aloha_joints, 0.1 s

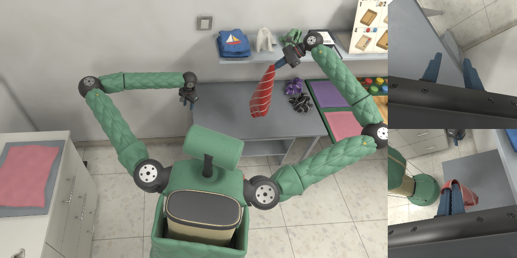R joints 125 60 -98 99 -31 84 -57, 676 -267 1189, -15 69 -71, 98 22 1, 2. L joints 108 48 -103 122 100 -84 42, 641 157 862, 0 1 -100, 50 87 1, 40. Torso joints 454. Base. Camera -488 7 2120, 61 6 -79, 14 -99 3
[1.889, 0.836, -1.794, 2.126, 1.748, -1.474, 0.736, 0.36, 2.173, 1.048, -1.710, 1.733, -0.545, 1.470, -0.994, 0.02, 0.454, 0.000, 0.000, 0.000]

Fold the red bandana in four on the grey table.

[1.890, 0.836, -1.794, 2.126, 1.748, -1.474, 0.736, 0.36, 2.173, 1.048, -1.710, 1.733, -0.544, 1.471, -0.994, 0.00, 0.454, 0.000, 0.000, 0.000]
